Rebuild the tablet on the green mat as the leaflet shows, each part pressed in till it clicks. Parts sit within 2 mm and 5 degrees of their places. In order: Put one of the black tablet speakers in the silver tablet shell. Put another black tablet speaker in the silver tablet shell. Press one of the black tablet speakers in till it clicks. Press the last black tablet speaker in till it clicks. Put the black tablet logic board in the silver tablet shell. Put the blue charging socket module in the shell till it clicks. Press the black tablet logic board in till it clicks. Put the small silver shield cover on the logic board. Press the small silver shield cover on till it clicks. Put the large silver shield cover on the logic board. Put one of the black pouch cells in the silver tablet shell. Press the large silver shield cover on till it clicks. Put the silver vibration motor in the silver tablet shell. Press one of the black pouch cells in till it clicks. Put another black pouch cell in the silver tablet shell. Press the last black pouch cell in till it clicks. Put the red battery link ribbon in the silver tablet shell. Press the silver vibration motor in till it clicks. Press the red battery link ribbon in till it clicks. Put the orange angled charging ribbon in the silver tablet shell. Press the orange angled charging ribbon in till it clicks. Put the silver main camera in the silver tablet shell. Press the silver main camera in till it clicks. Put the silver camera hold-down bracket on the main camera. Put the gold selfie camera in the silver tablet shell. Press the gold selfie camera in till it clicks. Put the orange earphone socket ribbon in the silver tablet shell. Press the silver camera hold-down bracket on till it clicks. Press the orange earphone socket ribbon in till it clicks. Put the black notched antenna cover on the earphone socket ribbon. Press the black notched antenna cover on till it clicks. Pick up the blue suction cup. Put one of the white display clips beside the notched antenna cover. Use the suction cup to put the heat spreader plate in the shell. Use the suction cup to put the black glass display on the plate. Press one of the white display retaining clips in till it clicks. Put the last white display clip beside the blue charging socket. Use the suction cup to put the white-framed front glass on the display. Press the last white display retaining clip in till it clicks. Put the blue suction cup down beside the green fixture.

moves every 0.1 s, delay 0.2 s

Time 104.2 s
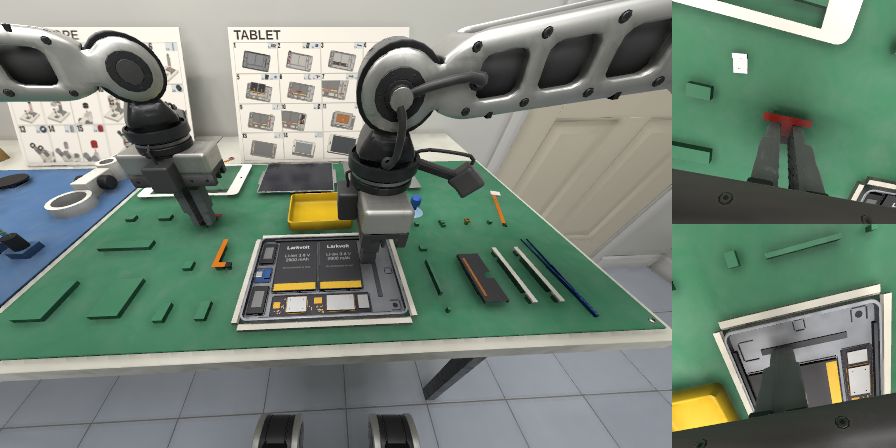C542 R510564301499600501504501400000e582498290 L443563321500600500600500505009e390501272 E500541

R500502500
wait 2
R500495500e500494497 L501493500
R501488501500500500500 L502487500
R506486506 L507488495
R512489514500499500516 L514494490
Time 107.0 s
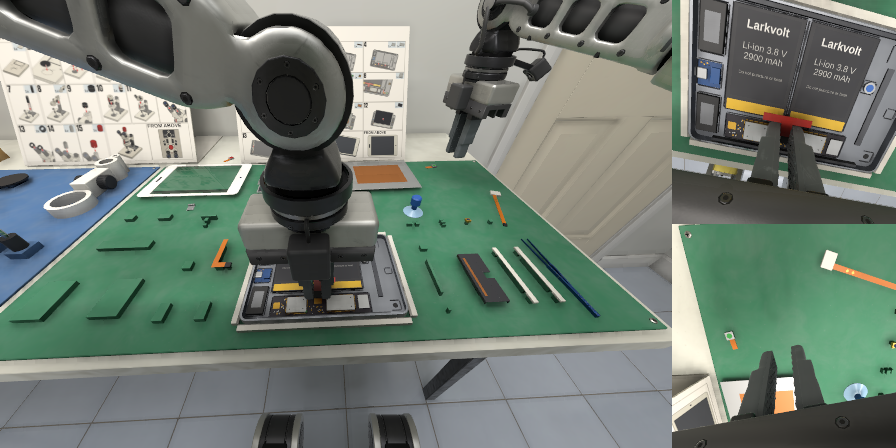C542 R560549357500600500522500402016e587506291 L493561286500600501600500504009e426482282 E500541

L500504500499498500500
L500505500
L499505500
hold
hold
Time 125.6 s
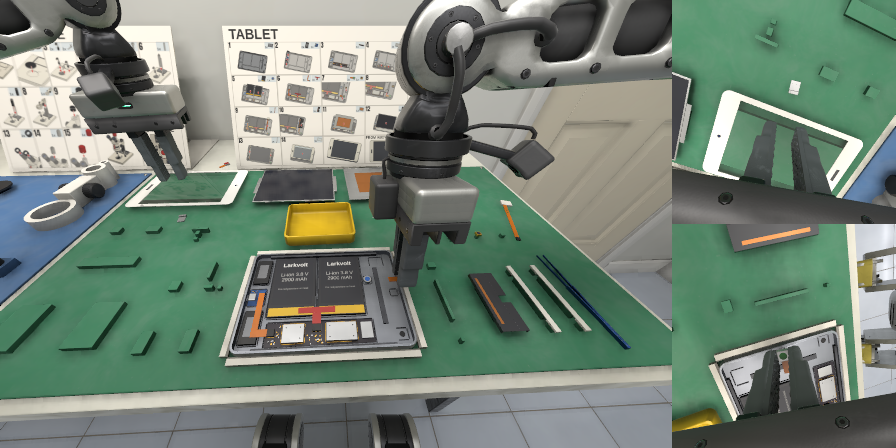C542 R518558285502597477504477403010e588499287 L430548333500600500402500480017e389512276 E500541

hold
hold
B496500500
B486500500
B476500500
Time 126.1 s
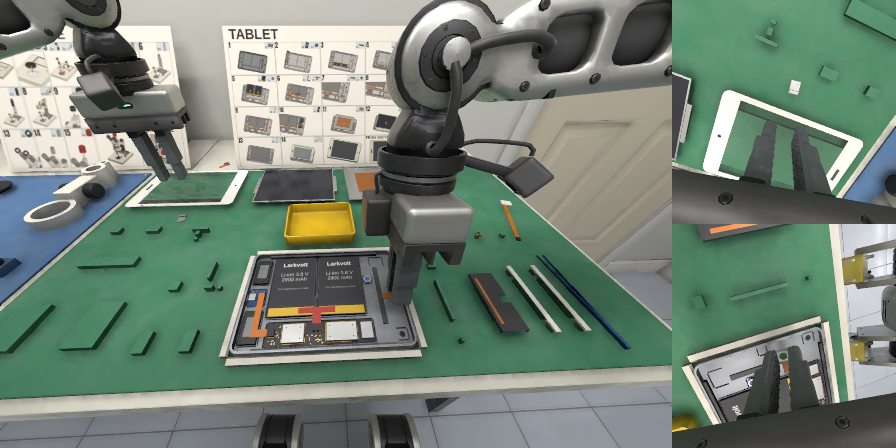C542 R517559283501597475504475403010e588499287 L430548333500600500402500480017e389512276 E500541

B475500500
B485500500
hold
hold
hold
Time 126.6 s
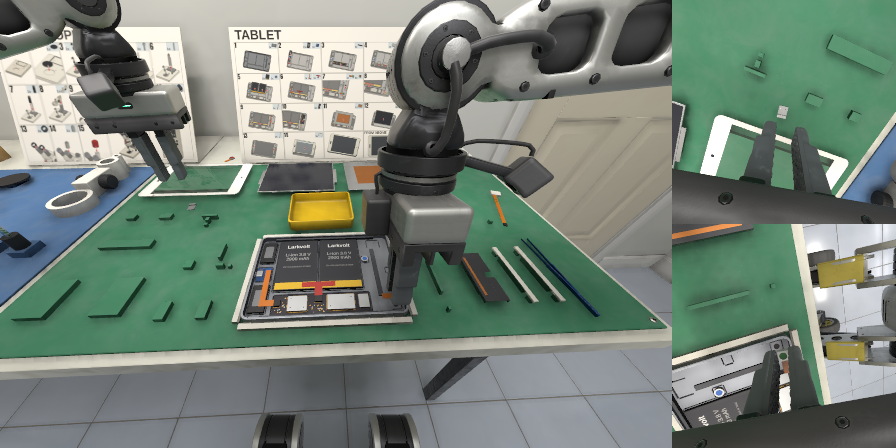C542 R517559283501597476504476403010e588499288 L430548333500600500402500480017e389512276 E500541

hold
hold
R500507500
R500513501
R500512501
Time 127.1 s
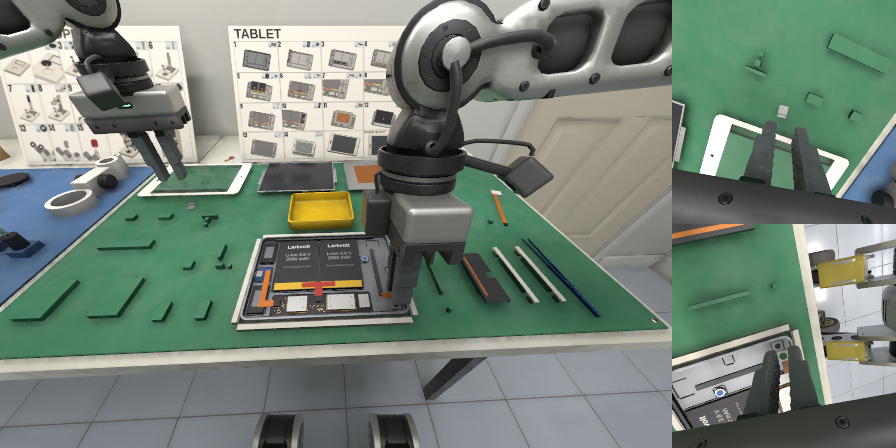C542 R517559283501597476504476403010e588499288 L430548333500600500402500480017e389512276 E500541

R500507500
hold
hold
hold
R500500500500500500510
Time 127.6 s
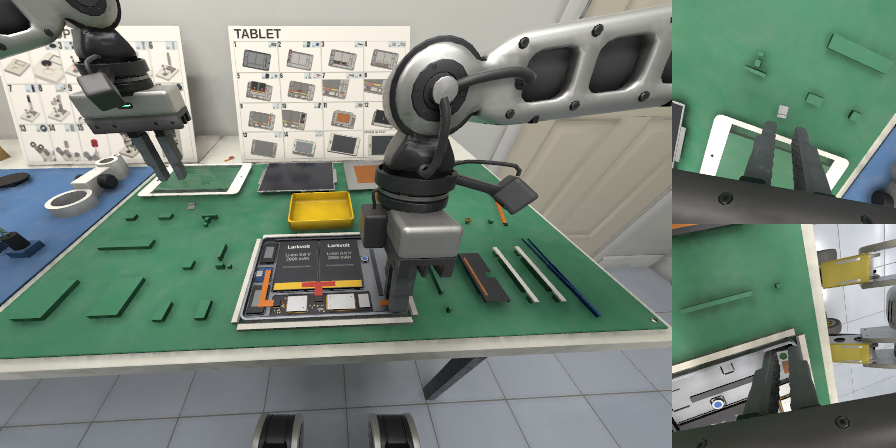C542 R517563283501597476504475403010e588501289 L430548333500600500402500480017e389512276 E500541

R500500500500500500504
hold
hold
R500498500
R500496500
R500496500504500500500
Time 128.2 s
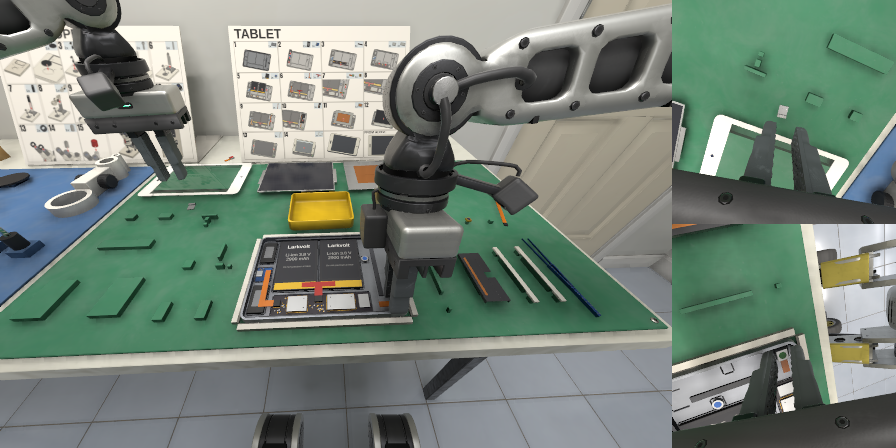C542 R517563283501597475504475403014e588501289 L430548333500600500402500480017e389512276 E500541

R499498501510500500500
R499500501515500501500
R499500501517500501500
R499500501513500501500
R499500501506500500500
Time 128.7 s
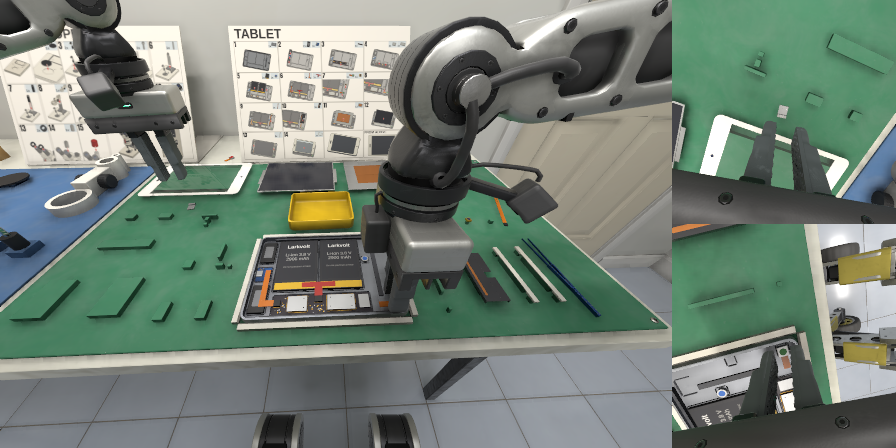C542 R517562284500600495504495400014e588496286 L430548333500600500402500480017e389512276 E500541

hold
hold
hold
R500500499500500500485
hold
R500500500
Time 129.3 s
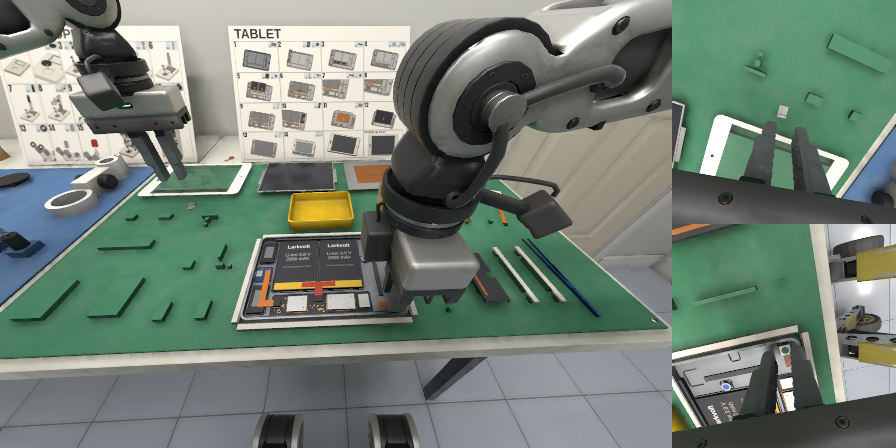C542 R516562284500600500504500400012e587495285 L430548333500600500402500480017e389512276 E500541

hold
R501502500
R501506500 L501501501
R501510500 L501513501
R500512500e498501502 L500534501
R500513500 L500537501
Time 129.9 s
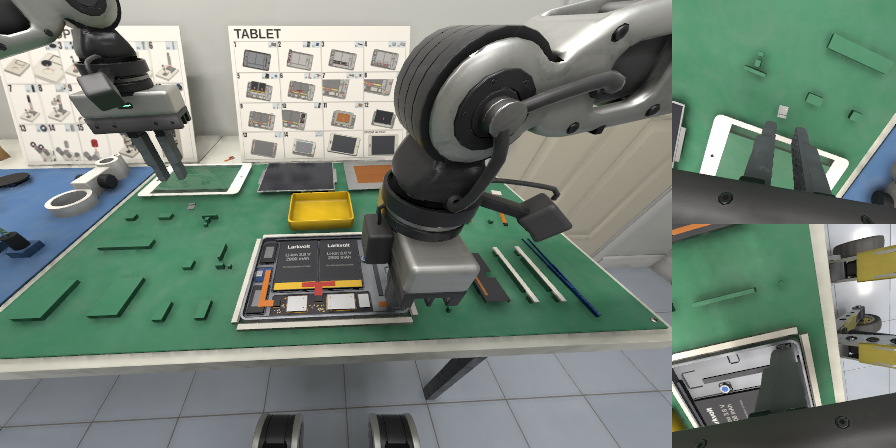C542 R517563284500600500504500400000e588496285 L430549333500600500402500480017e389513276 E500541

L500521501
R500510500
R500505500
R500503500 L500500500
hold
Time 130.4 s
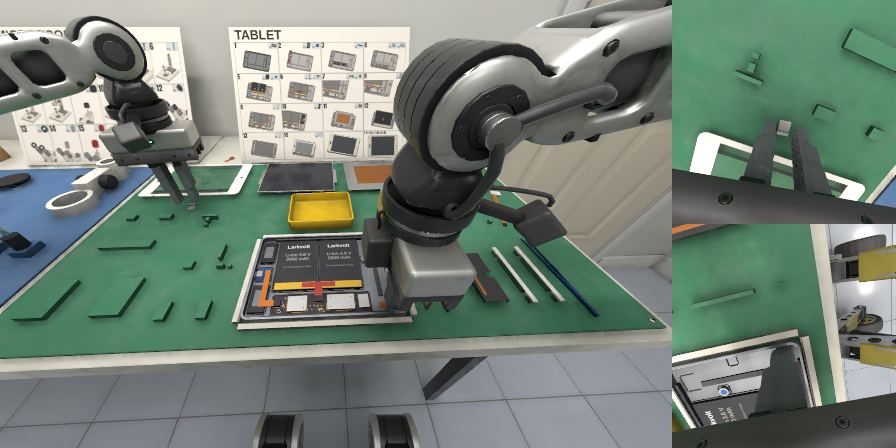C542 R517564284500600500504500400000e587495285 L430560333500600500402500480017e387517276 E500541

R500503500
hold
hold
R500495500 L499506501500501500500
R501488501 L499512501499502500500
R506487506 L499512501
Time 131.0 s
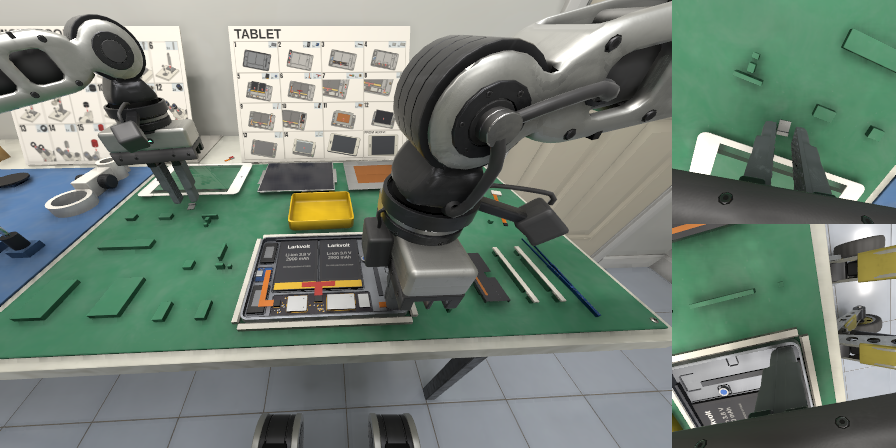C542 R517563284500600500504500400000e588495285 L430560333500600500402500480017e387517276 E500541

R514491512500500500513 L500508501
R523495522
R531498531
R536499536
R539498538e525513485
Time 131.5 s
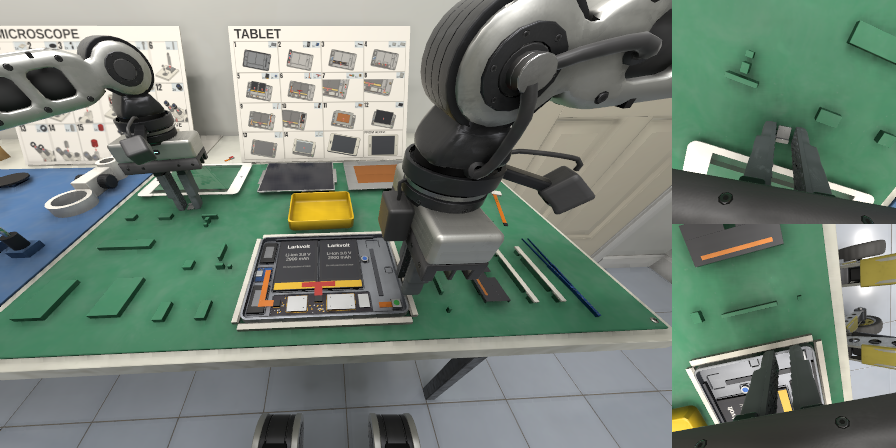C542 R524558291500600500504500400013e597498281 L430564333500600499402500482017e387518276 E500541

R540499538500501499500
R539500539
R538501538
R536502535501501500500
R528502528
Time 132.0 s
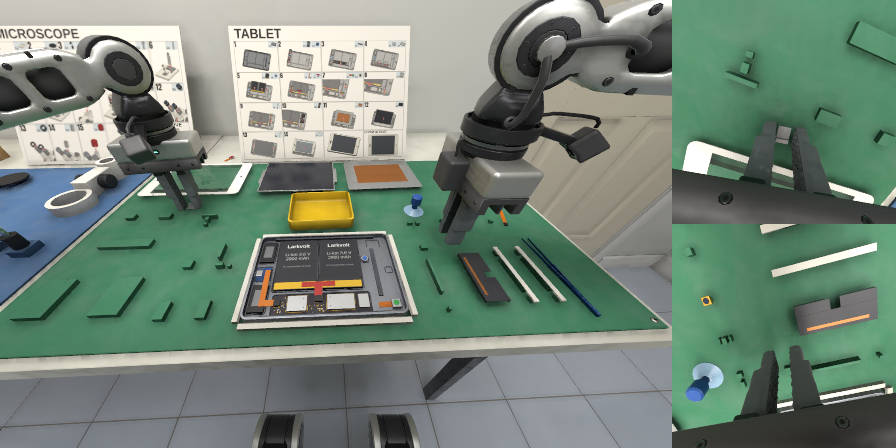C542 R544558311500600499503499400013e607506275 L430564333500600499402500482017e387518276 E500541

R519502519
R509501510
hold
hold
hold
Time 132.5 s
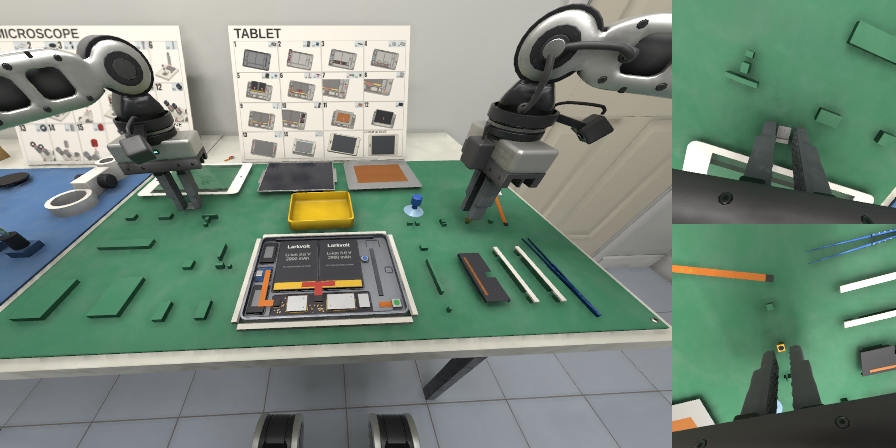C542 R555559321500600500502500400013e610508274 L430564333500600499402500482017e387518276 E500541

hold
R499505501500499500500 L501501499
R499509501500498500500 L501501499501500500493
R499510500
R500506500
R500504500
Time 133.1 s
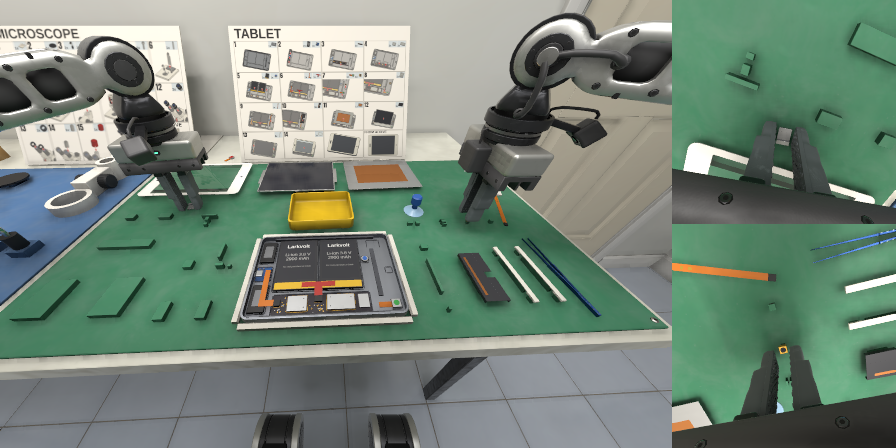C542 R555561322500600500504500400013e609509274 L430565333500600500402500482011e387518276 E500541

hold
hold
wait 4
R500500500500500500495
hold
hold
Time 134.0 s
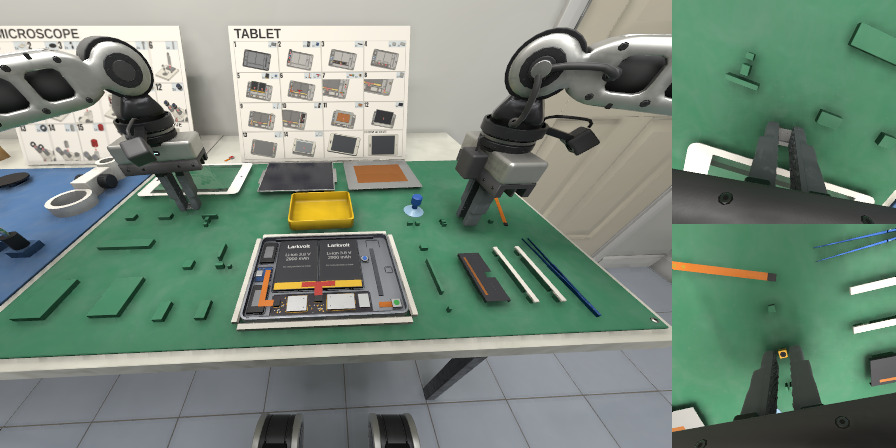C542 R555563322500600500504500400013e610510274 L430565333500600500402500482012e387518276 E500541

hold
hold
hold
R500492500
R498486499e497491499
R491487495
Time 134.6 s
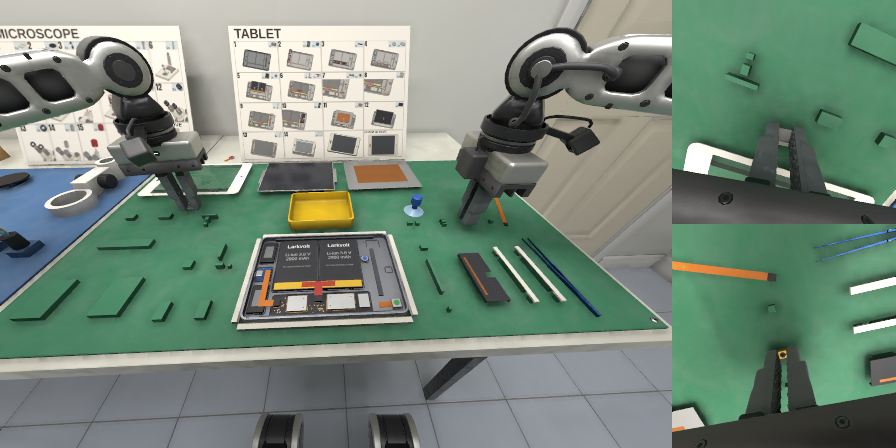C542 R555562322500600500504500400007e610510274 L430565333500600500402500482012e387518276 E500541

R483493489
R470496480
R460497474
R453499469
R450502468e473483516
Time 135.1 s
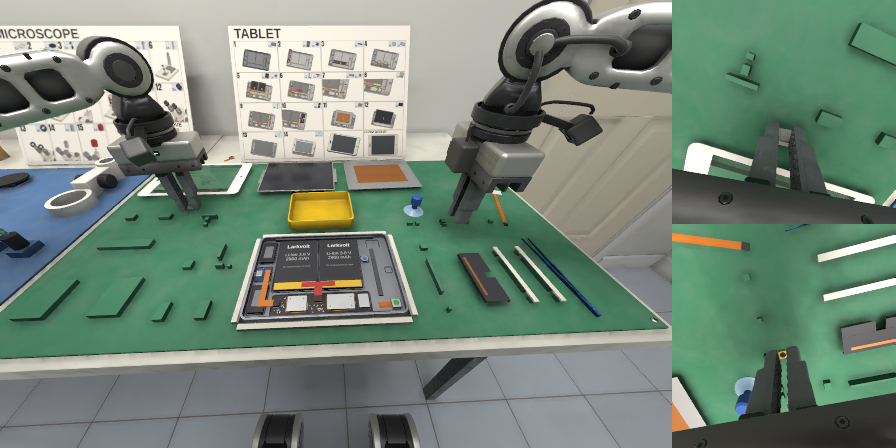C542 R543557314500600500504500400007e605505277 L430565333500600500402500482012e387518276 E500541

R450503468
R454504470
R465507476
R477509484
R489507493
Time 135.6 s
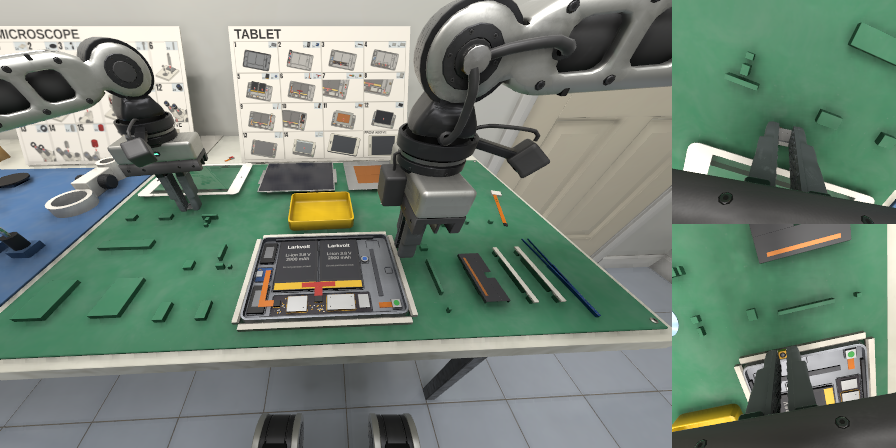C542 R519559298501600501504500400007e590498285 L430565333500600500402500482012e387519276 E500541

hold
R500500500
hold
R500500500
R500503500
R500507500500499500500
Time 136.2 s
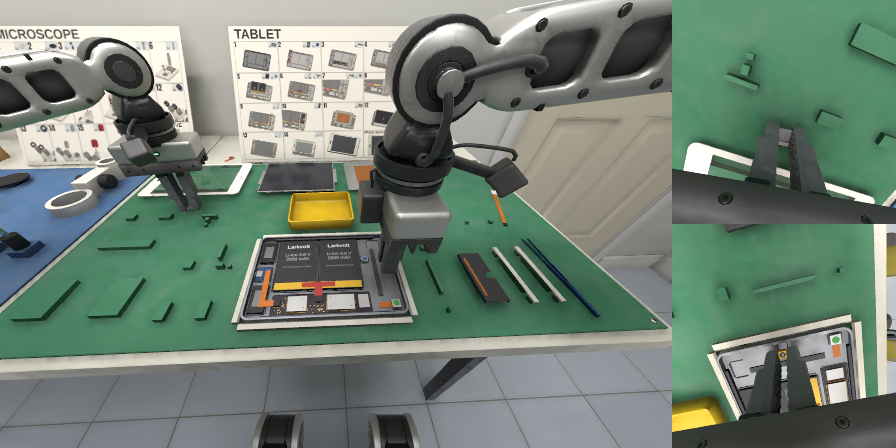C542 R516561296500600500504500400007e587498287 L430565333500600500402500482012e387519276 E500541

R500507500
R500505500
hold
hold
hold
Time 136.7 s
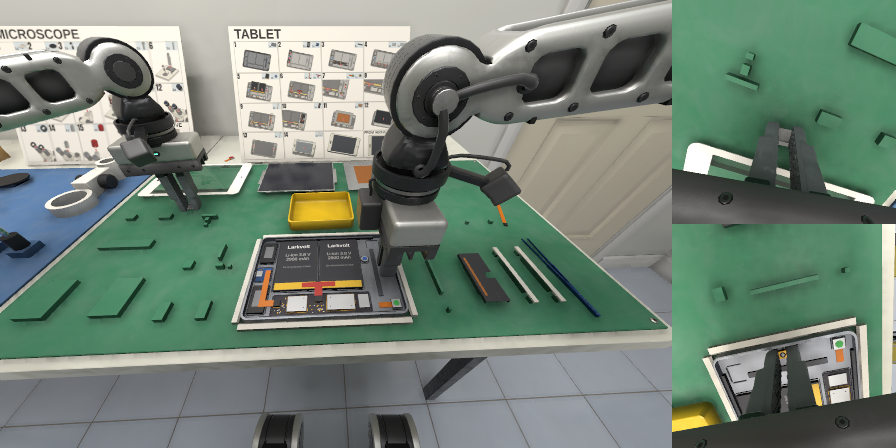C542 R516564296500600500505500400007e587499288 L430565333500600500402500482012e387519276 E500541

R500500500500500500505
hold
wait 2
R500498500
R501494500
R501493500
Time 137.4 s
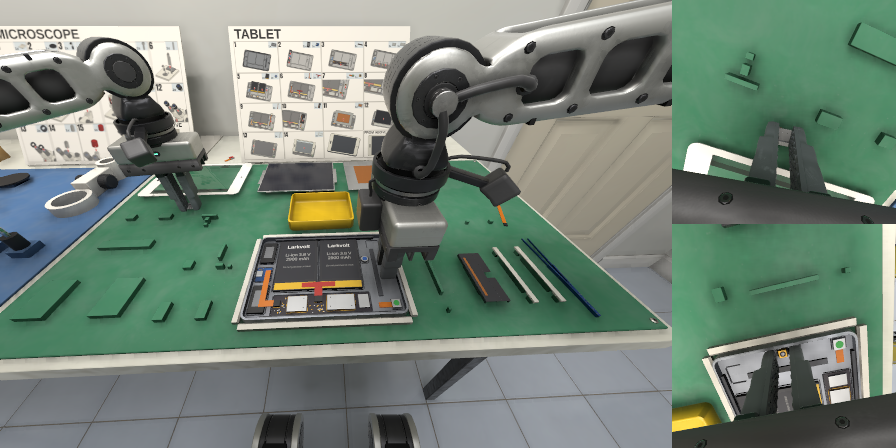C542 R516564296500600500505500400012e587499288 L430565333500600500402500482012e387519276 E500541

hold
hold
hold
R500500500500500500487
hold
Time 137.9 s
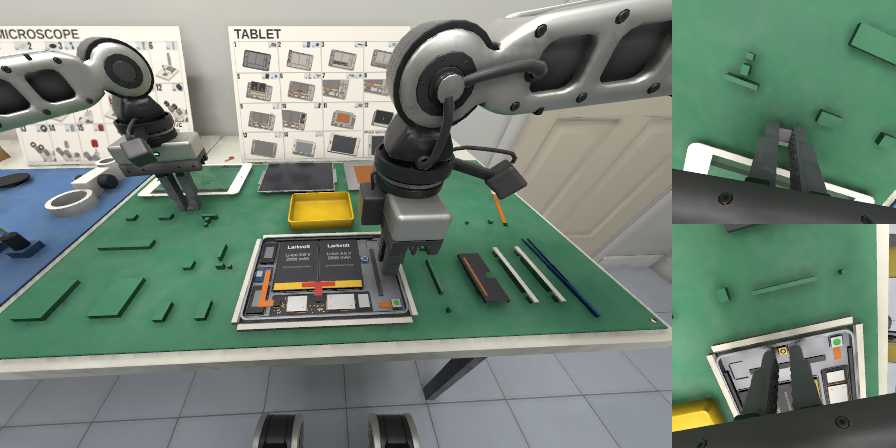C542 R517562296500600500505500400012e588498287 L430565333500600500402500482012e387519276 E500541

hold
hold
R500503500
R500507501
R500511500499501500500
R500512500
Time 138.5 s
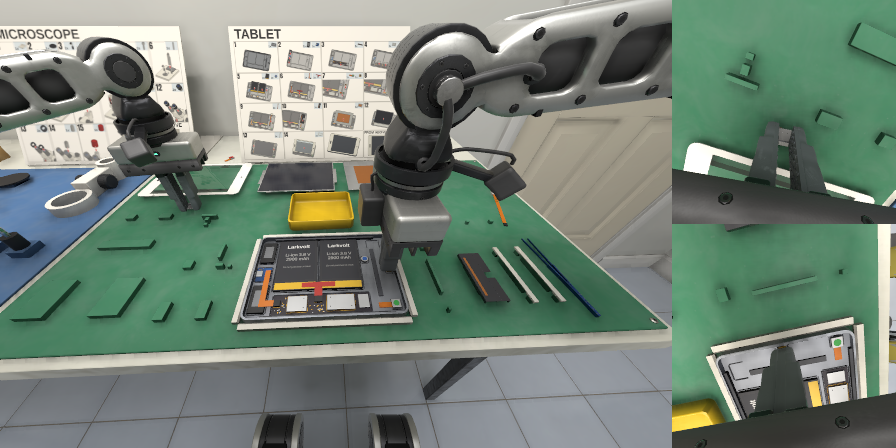C542 R517563296500600500505500400000e588499287 L430565333500600500402500482012e387519276 E500541

R500513500
hold
R500510500e497501501
R500505500
R500503500
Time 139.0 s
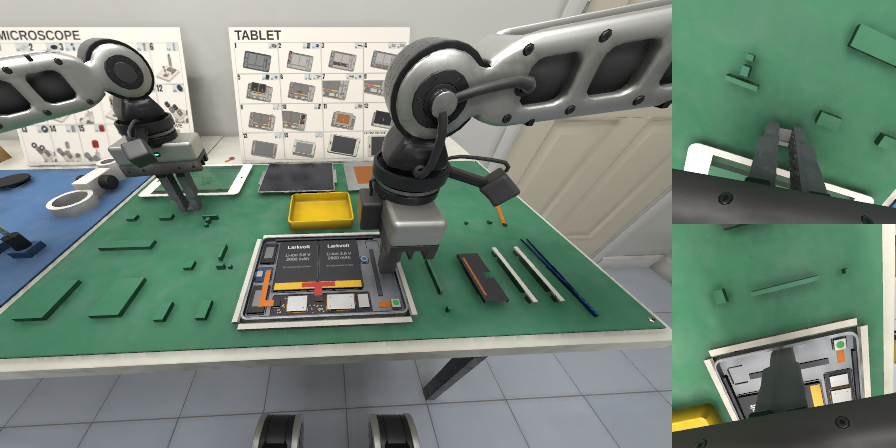C542 R517564297500600500504500400000e587499288 L430565333500600500402500482012e387519276 E500541

hold
R500503500
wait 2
R500495500 L500493500
R501489501 L501487499500499500500
R507486506500496500500 L506486496500494500500
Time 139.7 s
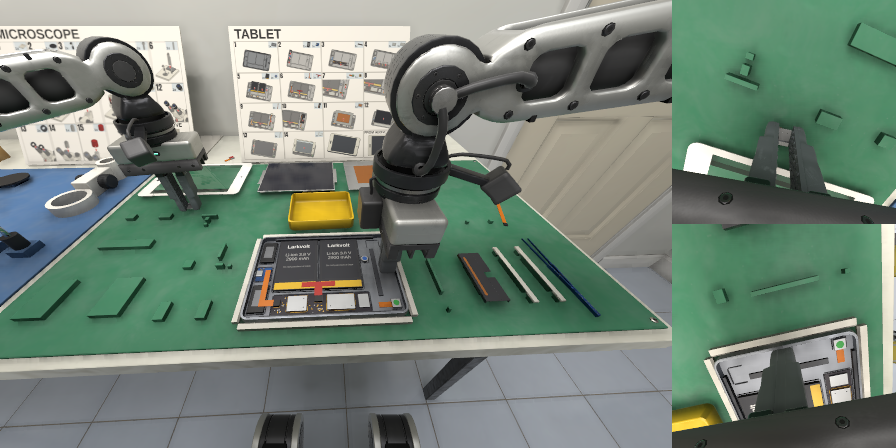C542 R517563296500600499504499400000e587498287 L430564333500600500402500482012e387518276 E500541

R515490512500492500523 L512490493500488500500
R526495520500486500500 L521494488500479500500e504491502
R535498527500480500500 L529496483500471500500
R542500532500477500500 L534498480500465500500
R545501534500476500500 L536499479500462500500
